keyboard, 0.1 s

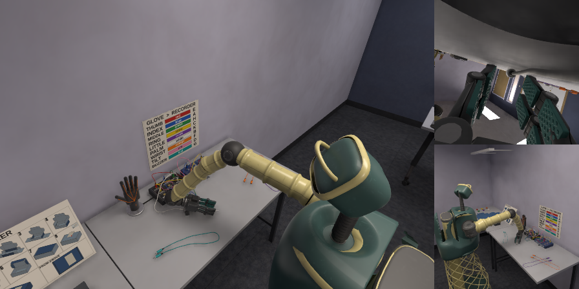R 0 1121 963, 95 30 -2, 2 0 100, 42. Base. Camera 1152, 2 58 82, 100 -3 0

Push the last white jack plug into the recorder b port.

> d1 f1 s1
